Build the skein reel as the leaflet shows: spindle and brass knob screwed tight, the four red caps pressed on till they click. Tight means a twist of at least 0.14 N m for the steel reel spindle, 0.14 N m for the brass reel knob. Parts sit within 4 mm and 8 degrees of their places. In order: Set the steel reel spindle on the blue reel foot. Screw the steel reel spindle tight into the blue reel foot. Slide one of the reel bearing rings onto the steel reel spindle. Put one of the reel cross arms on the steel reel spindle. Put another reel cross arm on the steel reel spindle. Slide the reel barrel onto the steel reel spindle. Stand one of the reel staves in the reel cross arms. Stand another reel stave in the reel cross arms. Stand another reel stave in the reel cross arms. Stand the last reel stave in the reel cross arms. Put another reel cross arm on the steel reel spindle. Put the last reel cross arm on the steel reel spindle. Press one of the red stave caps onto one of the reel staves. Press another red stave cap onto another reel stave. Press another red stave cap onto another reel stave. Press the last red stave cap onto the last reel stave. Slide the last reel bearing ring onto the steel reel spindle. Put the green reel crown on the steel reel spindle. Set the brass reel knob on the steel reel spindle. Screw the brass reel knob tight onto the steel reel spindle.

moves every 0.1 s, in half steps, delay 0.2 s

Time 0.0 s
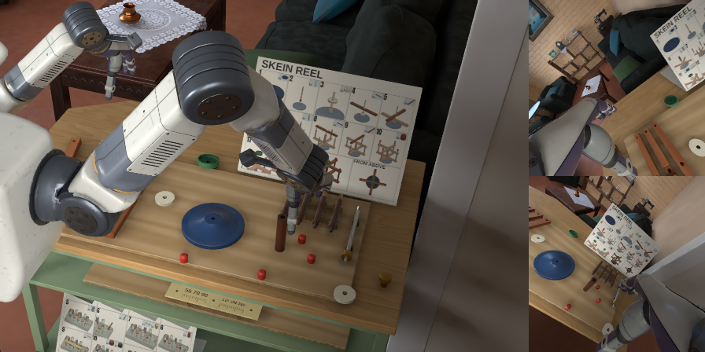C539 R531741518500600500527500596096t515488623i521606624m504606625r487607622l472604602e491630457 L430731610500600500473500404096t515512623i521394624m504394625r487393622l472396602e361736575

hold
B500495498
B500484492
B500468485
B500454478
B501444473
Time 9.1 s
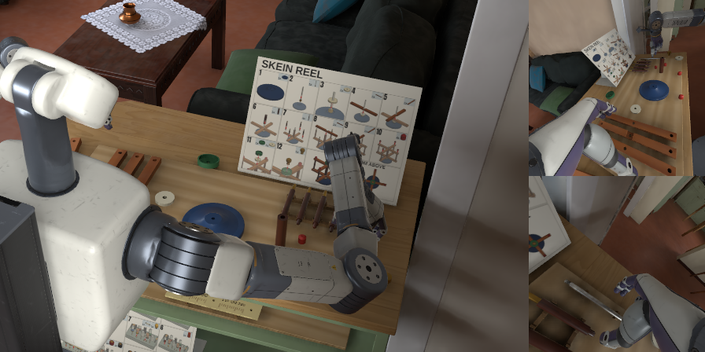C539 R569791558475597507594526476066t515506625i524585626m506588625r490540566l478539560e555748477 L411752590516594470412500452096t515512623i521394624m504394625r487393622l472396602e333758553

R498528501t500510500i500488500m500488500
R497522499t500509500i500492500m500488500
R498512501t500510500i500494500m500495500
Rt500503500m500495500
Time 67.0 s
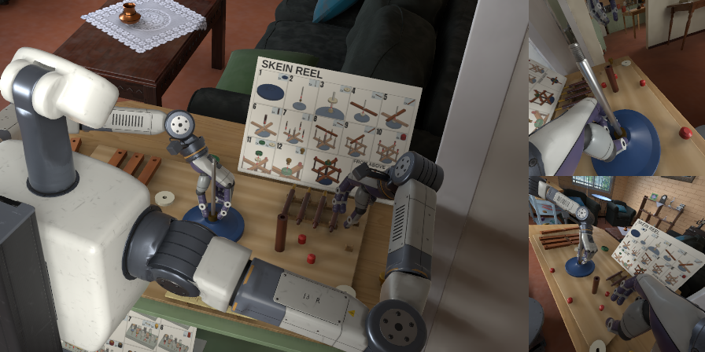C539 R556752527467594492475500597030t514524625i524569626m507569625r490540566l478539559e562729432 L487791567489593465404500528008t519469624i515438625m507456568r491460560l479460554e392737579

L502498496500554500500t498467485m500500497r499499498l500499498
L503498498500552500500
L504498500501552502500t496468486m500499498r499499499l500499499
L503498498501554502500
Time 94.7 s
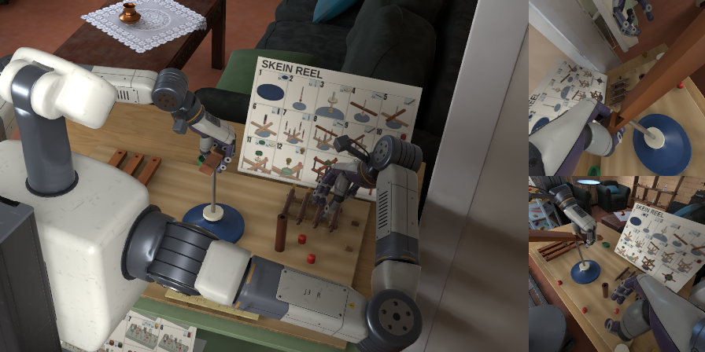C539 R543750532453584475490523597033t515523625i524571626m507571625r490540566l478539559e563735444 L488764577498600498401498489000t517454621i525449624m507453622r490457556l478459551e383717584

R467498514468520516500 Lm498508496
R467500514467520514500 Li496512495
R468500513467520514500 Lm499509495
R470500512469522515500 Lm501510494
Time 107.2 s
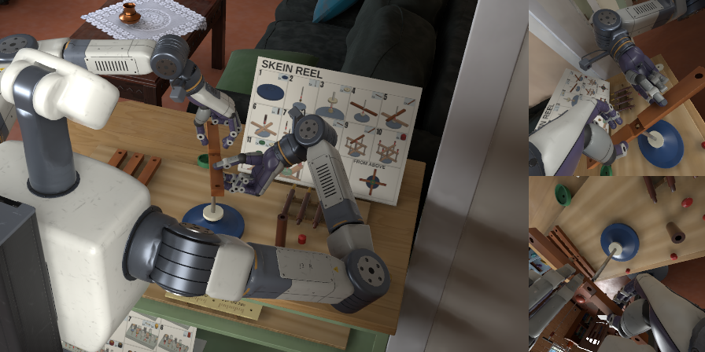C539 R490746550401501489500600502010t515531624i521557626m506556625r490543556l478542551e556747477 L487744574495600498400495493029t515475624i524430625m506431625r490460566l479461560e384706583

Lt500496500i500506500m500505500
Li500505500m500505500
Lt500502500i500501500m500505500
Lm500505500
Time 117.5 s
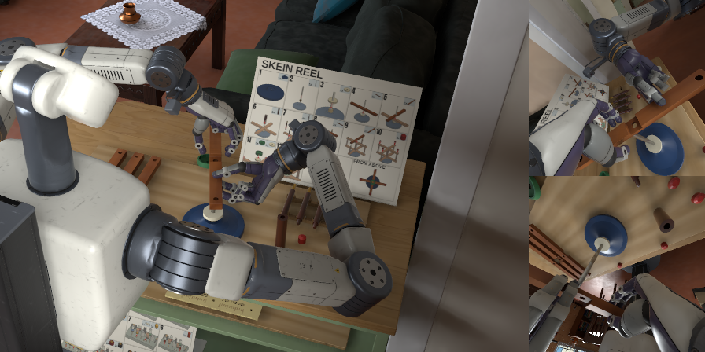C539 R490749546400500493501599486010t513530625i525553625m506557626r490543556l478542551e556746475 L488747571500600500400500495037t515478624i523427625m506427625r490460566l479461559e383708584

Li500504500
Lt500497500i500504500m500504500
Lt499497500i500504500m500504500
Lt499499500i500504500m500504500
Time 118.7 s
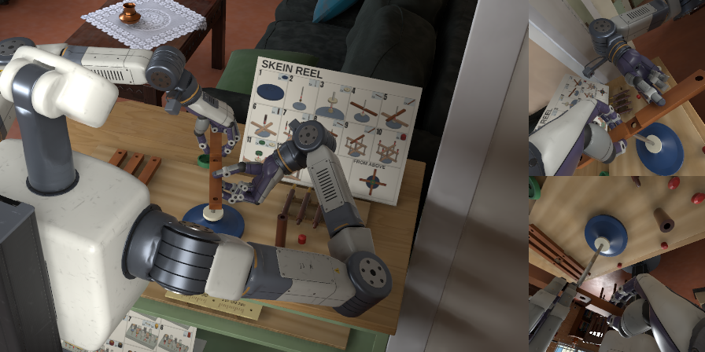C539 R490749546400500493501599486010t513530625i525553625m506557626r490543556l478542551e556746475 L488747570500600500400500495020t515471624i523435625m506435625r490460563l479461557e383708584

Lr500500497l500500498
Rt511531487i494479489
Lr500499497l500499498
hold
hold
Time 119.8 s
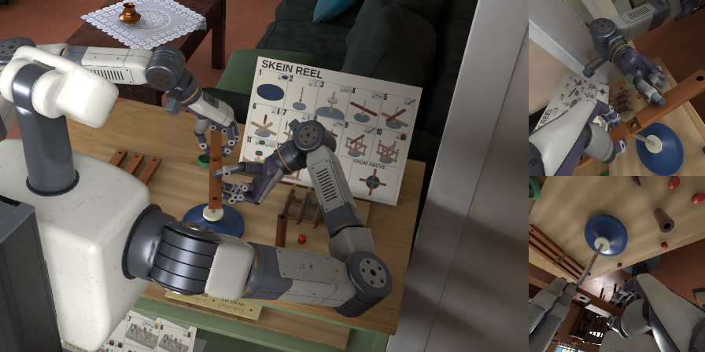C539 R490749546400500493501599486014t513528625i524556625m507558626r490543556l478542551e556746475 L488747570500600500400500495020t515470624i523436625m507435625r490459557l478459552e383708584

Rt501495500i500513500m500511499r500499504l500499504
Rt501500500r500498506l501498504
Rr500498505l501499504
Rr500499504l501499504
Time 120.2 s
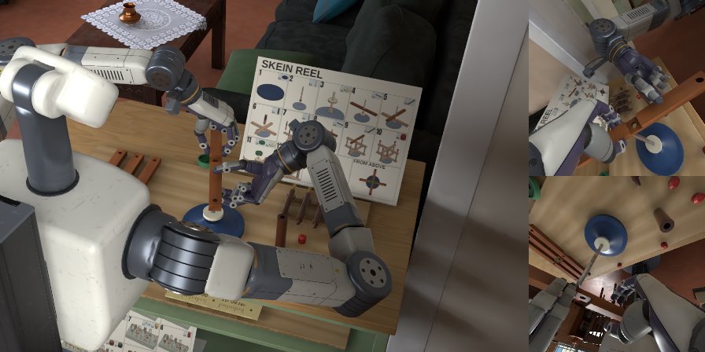C539 R490749546400500493501599486038t515519624i524572625m507573625r490542560l478540555e556746475 L488747570500600500400500495020t515470624i523435625m507435625r490457556l478458551e383708584

Rm500499500
Rr500500502
R509502500
R524502502
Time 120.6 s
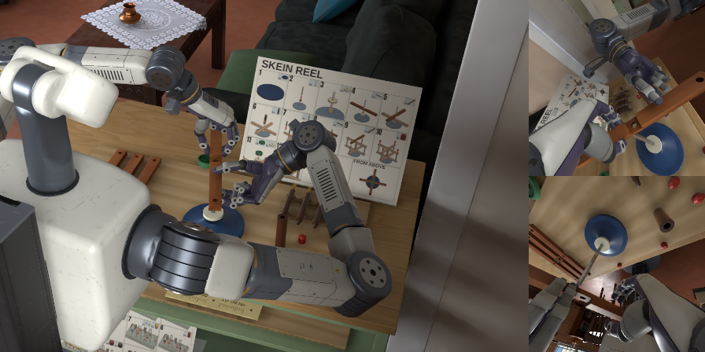C539 R490749546400500493501599486036t515521624i524572625m507572625r490540565l479539559e556746475 L488747570500600500400500495020t515470624i523436625m507435625r490457556l478458551e383708584

R539502503
R540500502501498502500
R532498500507492501500
R520494495514486501500
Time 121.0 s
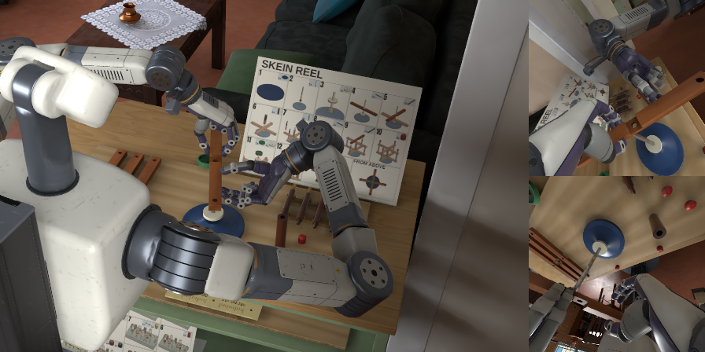C539 R497749546400500492501599486036t515521624i524572625m507572625r490540566l479539559e557745474 L488747570500600500400500495020t515470624i523436625m507435625r490457556l478458551e383708584

R515488489522480502500
R514484480526476501500
R518482476531476501500 L500496500
R519480473533476497500 L499490503499496498500
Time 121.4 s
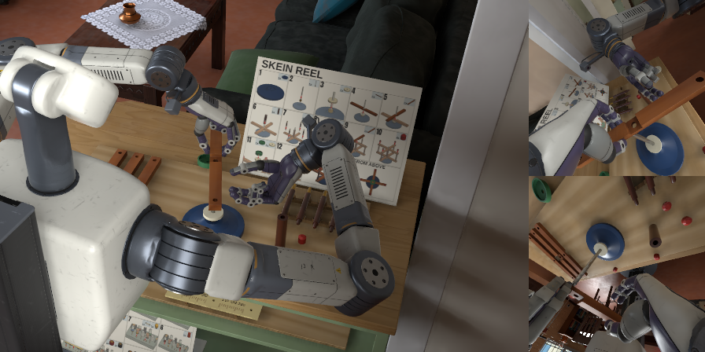C539 R500748544402501480501600499036t515521624i524572625m507572625r490540566l479539559e557745474 L488747570500600500400500495020t515470624i523435625m507435625r490457556l478458551e383708584

R521480472535478496500 L498488508501494497500
R521480472535478494500e517472474 L494492513501494497500
R524482473535478494500e520466470 L491496517501494497500
R524480473535480494500 L490496519501492497500
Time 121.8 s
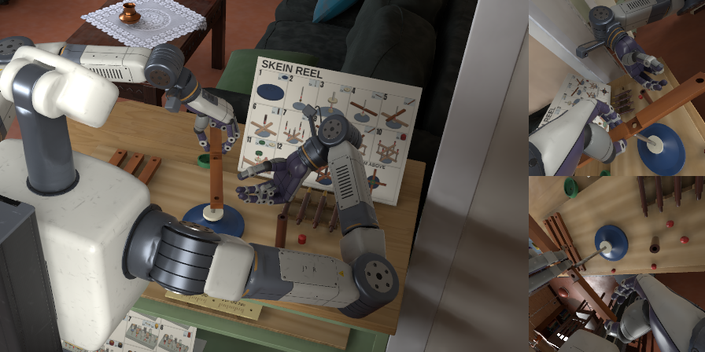C539 R505744538406509466501597523036t515521624i524572625m507572625r490540566l479539559e559742470 L487745572501600501400501492020t515470624i523435625m507435625r490457556l478458551e381707584

R525482475534480492500 L493496516e488492500
R524484477534482492500 L496498509
R525488479534482490500
R527490478535482489500
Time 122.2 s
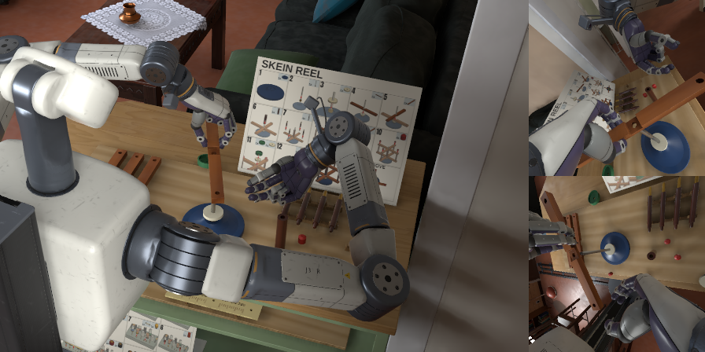C539 R510741532413524458502589546036t515521624i524572625m507572625r490540566l479539559e562738464 L486745575502600501401502489020t515470624i523436625m507435625r490457556l478458551e379706584

R528492480535482489500
R529492481534482487500
R530494483534482487500
R531496482534484487500
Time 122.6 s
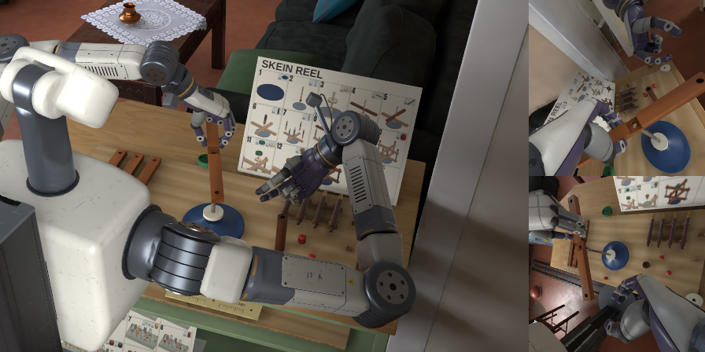C539 R515740528421541455501575566036t515521624i524572625m507572625r490540566l479539559e563736458 L486745575502600501401502489020t515470624i523436625m507435625r490457556l478458551e379706584

R532498484534484487500
R533500486533482486500
R535502489533482486500
R538504490533482486500
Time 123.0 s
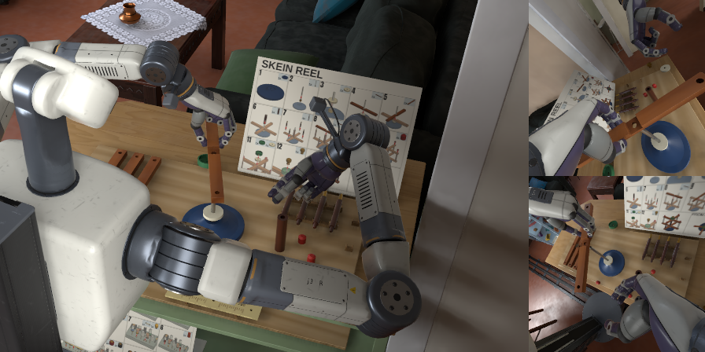C539 R522740525430558458499558582036t515521624i524572625m507572625r490540566l479539559e564733451 L486745575502600501401502489020t515470624i523436625m507435625r490457556l478458551e379706584

R539506492533484486500 Lt504472489
R540506493534484483500
R544510496534484483500
R547512498532482484500e496488465
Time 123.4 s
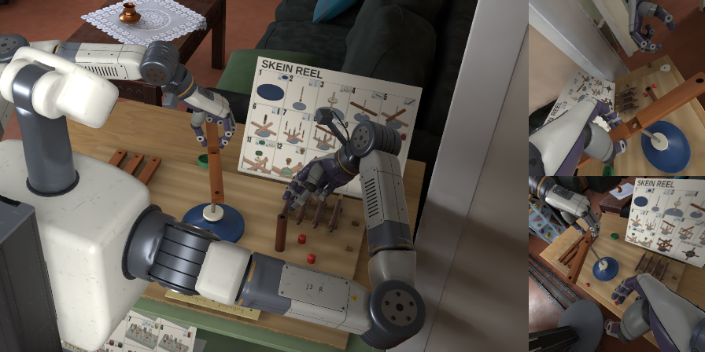C539 R530742524442574466493538592036t515521624i524572625m507572625r490540566l479539559e564730442 L486745575502600501401502489020t515471624i523435625m507435625r490457556l478458551e379706584

R553518500532482484500e494492462
R555520503532482484500e494488462
R560526505531484482500e495482464
R564528507531484482500e495488471
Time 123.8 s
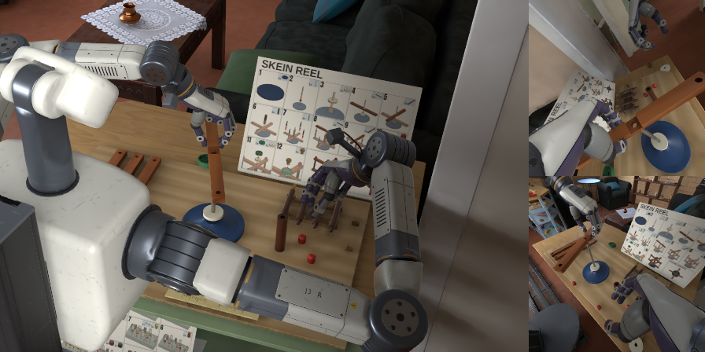C539 R541745524454586477485518597036t515521624i524572625m507572625r490540566l479539559e563728435 L486745575502600501401502489020t515471624i523435625m507435625r490457556l478458551e379706584

R561528507526486485500e495496480
R551524505521488488500
R532518505512494493500
R515508503
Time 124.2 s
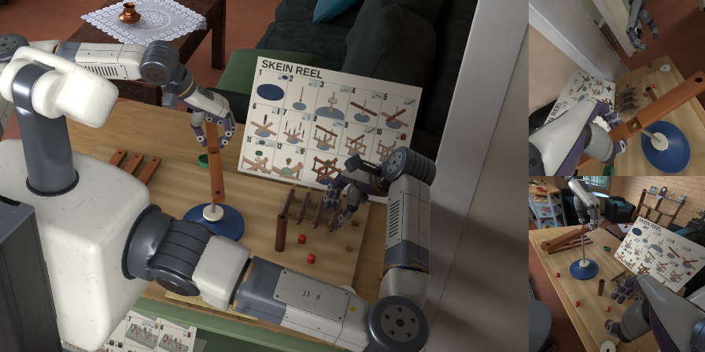C539 R553751526465593490476502597036t515521624i524572625m507572625r490540566l479539559e562726431 L486745575502600501401502489020t515471624i523435625m507435625r490457556l478458551e379706584

hold
hold
hold
L500502500496500500500
L500504500491500500500
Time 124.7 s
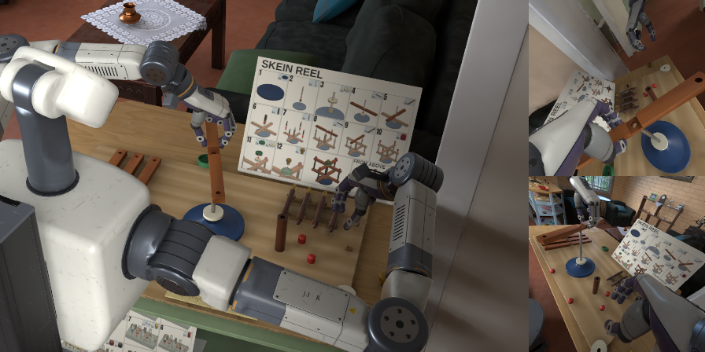C539 R555752526466594492475500597036t515521624i524572625m507572625r490540566l479539559e562727431 L486745575502600501401502489020t515471624i523435625m507435625r490457556l478458551e379706584

L500512500
L498518501
L499522498
L499520498
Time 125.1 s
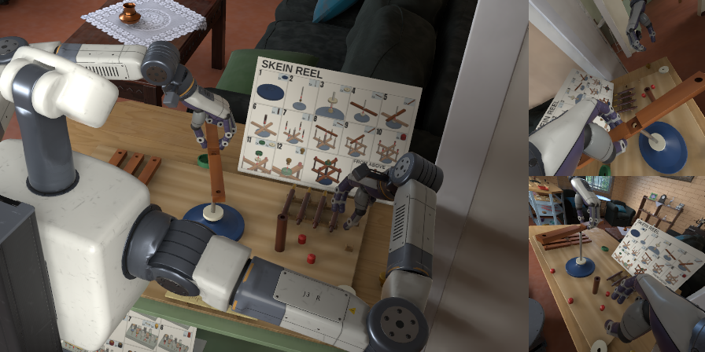C539 R555752526466594492475500597036t515521624i524572625m507572625r490540566l479539559e562727431 L486747575502600497401502489020t515471624i523435625m507435625r490457556l478458551e379708584

L500520500
L500520500
L500514500
hold
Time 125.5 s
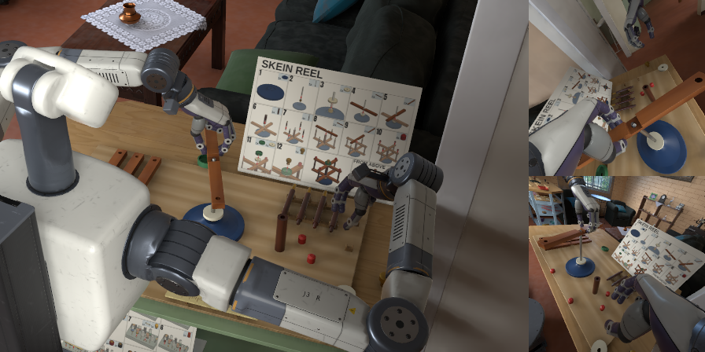C539 R555752526466594492475500597036t515521624i524572625m507572625r490540566l479539559e562727431 L486751575502600497401502488020t516471624i523435625m507435625r490457556l478458551e379710584

hold
hold
L498516501
L498536501
L498552501
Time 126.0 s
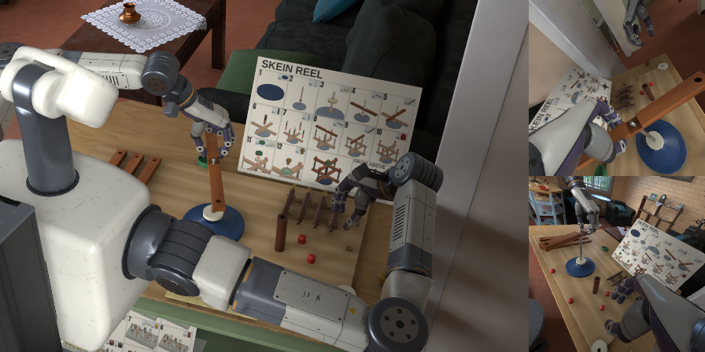C539 R555752526466594492475500597036t515521624i524572625m507572625r490540566l479539559e562727431 L486752575502600497401502488020t516471624i523435625m507435625r490457556l478458551e379711584

L500556500
L500558500e497522499
L500558500e499524498
L500556500e499524498
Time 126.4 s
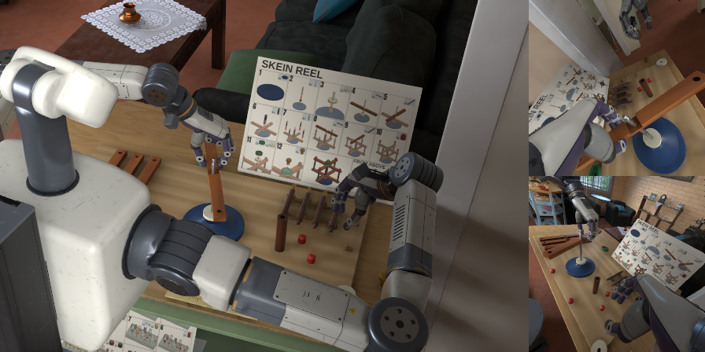C539 R555752526466594492475500597036t515521624i524572625m507572625r490540566l479539559e562727431 L485762575502600497401502488020t516471624i523435625m507436625r490457556l478458551e378717584

L500556500
L500556500
R500500500 L500554500
L500554500
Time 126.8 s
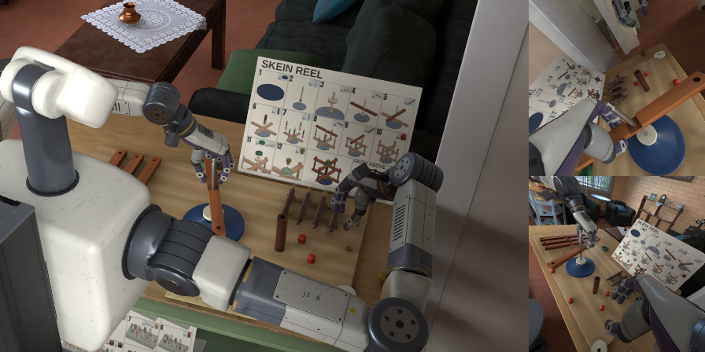C539 R555752526466594492475500597036t515521624i524572625m507572625r490540566l479539559e562727431 L485773575502600497401502488020t516471624i523435625m507436625r490457556l478458551e378722583

L499550498t502472489i499515495m498514494
L501540497
L502528499
L500512500
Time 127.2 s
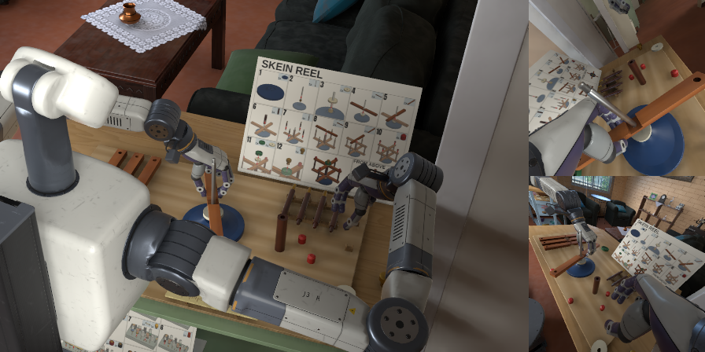C539 R555752526466594492475500597036t515521624i524572625m507572625r490540566l479539559e562727431 L485784575502600497401502489020t516471624i524435625m506436625r490457556l478458551e379728582

hold
hold
L500500500
hold
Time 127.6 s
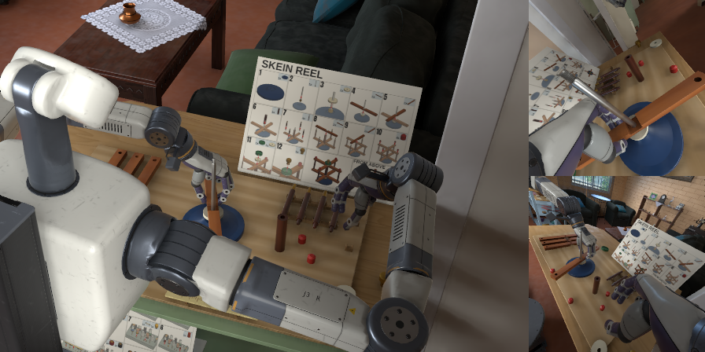C539 R555752526466594492475500597036t515521624i524572625m507572625r490540566l479539559e562727431 L486786575502600497401502488020t515471624i524436625m505436625r490457556l478458551e379729582

Lt501485496i499507498m500507498
Lt501500500i500500501m500501500
Lt500502500i500498500m500498500
Lt500504500i500496500m500496500
Lt500506500i500494499m500493500r500501502l500501501
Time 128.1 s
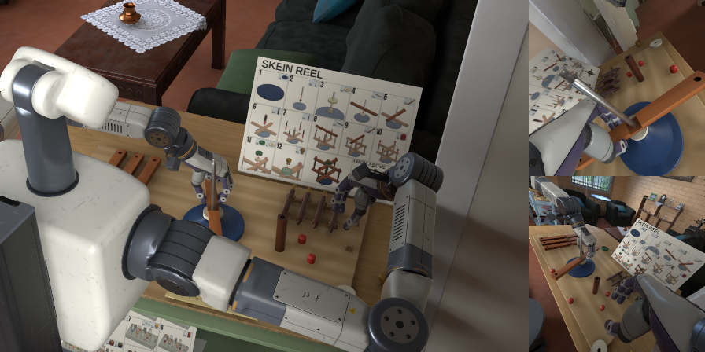C539 R555752526466594492475500597036t515521624i524572625m507572625r490540566l479539559e562727431 L486786575502600497401502488023t516472624i524434626m505435625r490457556l478458551e379729582

Lr500500504l501502505
Lt500503500m501497500r500501503l500501503
Lr500502506l501502504
L501490502r500502505l501502503
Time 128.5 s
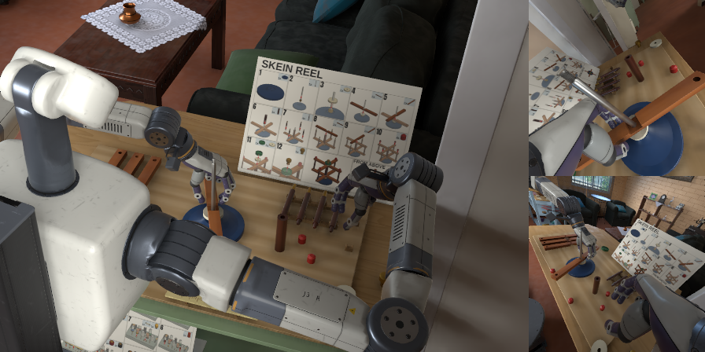C539 R555752526466594492475500597036t515521624i524572625m507572625r490540566l479539559e562727431 L486786575502600497401502489035t515478624i524429625m505428625r490458559l478460554e379729582

L501474502r500501505
L493460511500504500500r500500502l500500502
L476458527499512503500i499500500r500500502
L453466547499520503500t500497500m500501500r500500501l500499502
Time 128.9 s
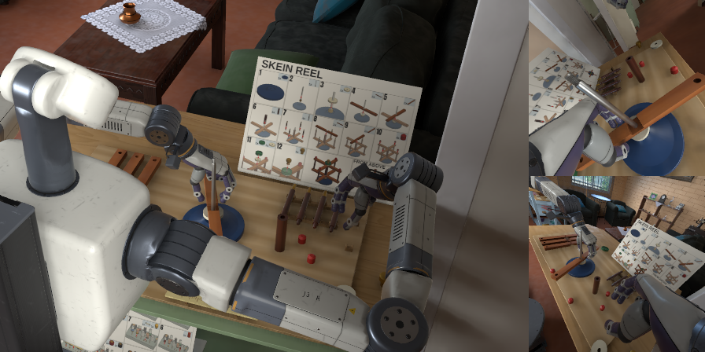C539 R555752526466594492475500597036t515521624i524572625m507572625r490540566l479539559e562727431 L486783575502600497401502489035t515478624i524428625m506428625r490460565l479462557e378727583

L431478560501526502500t500493499i499503500m500503499r500500499l500499500
L412492564501526502500t500498500i500501500m500501500r500500501l500500501e430492494
L402504558501524502500t500494499i500503500m500503499r500500499l501500499e425498490
L400514550501522502500t499503501i500499501m500499501r500500501l501500501e425504485
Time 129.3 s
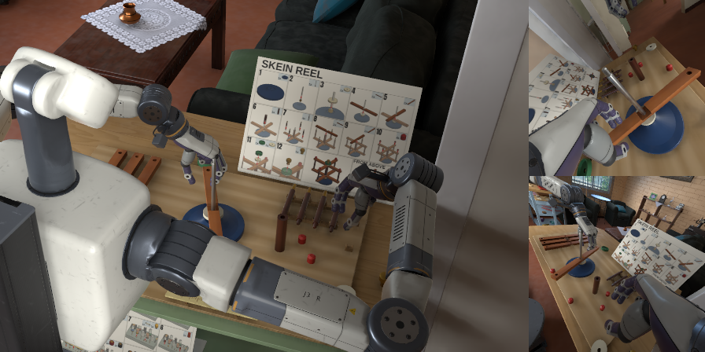C539 R555752526466594492475500597036t515521624i524572625m507572625r490540566l479539559e562727431 L475777584500600498400500503030t515474624i523429625m506430625r490460565l478461559e367724582

L396524543501520502500
L396530536501518502500i500499500l500500501
L401536529501516502500t500502500
L417536520502514499500
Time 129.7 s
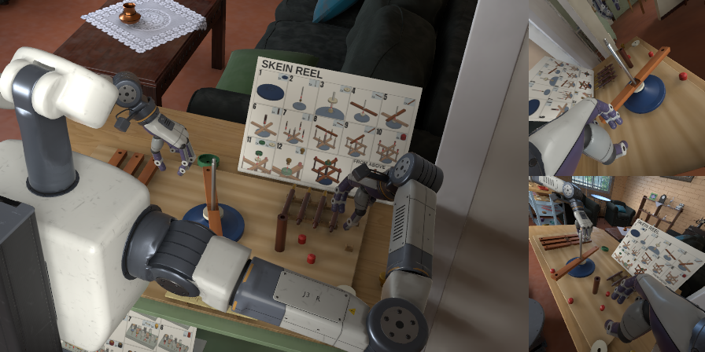C539 R555752526466594492476500597036t515521624i524572625m507572625r490540566l479539559e562727431 L455780594499600498401499517032t515476624i523429626m506429625r490460566l479461559e352726579

L438530512502510499500
L463518507500506500500
L483508503
hold
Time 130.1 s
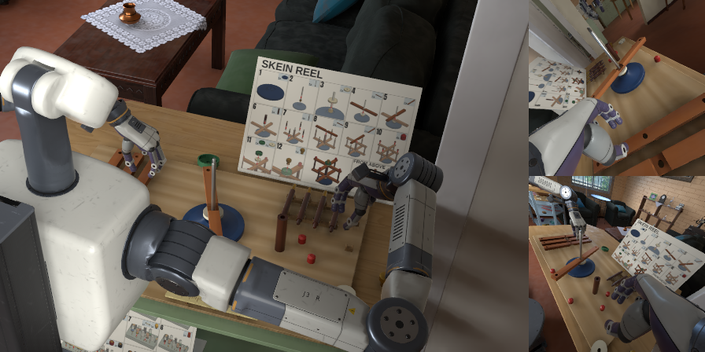C539 R555752526466594492476500597036t515521624i524572625m507572625r490540566l479539559e562727431 L440787598500600499403500525033t515477624i523429625m506429626r490460566l479461560e343728575

hold
hold
L504516502
L505530504502500499500e508506502
L504542502
